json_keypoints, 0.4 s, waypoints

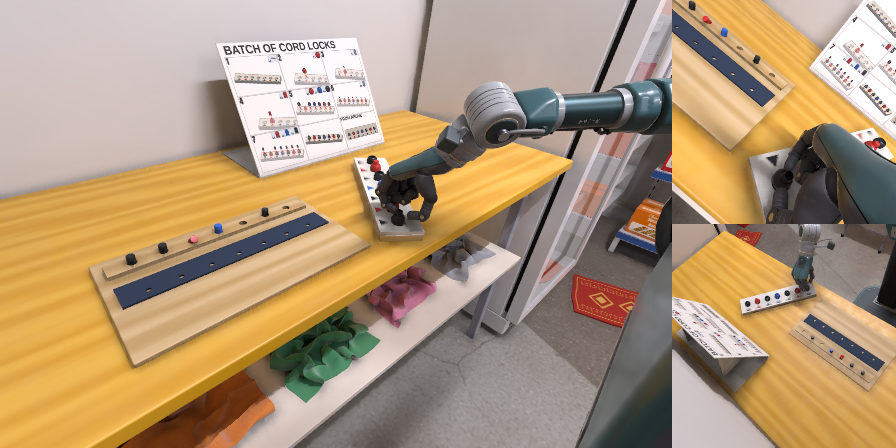R 432 -239 35, -4 11 -99, 99 10 -3, 11, tips 17 29 107, 18 65 107, 6 43 74, -10 40 66, -21 39 60. Base. Camera 138 249 367, 57 -62 -53, -71 -70 4
{"arm": {"points": [437.5, -252.6, 154.2, 417.0, -240.9, 35.6, 447.5, -238.0, 34.6], "thumb": [17.1, 28.6, 106.7], "index": [17.6, 65.2, 107.3], "middle": [6.1, 43.2, 73.9], "ring": [-9.7, 39.9, 65.8], "little": [-21.0, 39.5, 59.5]}, "base": [0.0, 0.0, 0.000]}

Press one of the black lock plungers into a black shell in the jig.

{"arm": {"points": [436.8, -254.0, 148.5, 416.0, -242.3, 29.9, 446.8, -239.4, 28.8], "thumb": [17.2, 28.6, 106.7], "index": [17.5, 64.8, 107.7], "middle": [6.6, 43.6, 73.3], "ring": [-9.8, 39.8, 65.7], "little": [-20.8, 39.5, 59.7]}, "base": [0.1, 0.0, 0.000]}
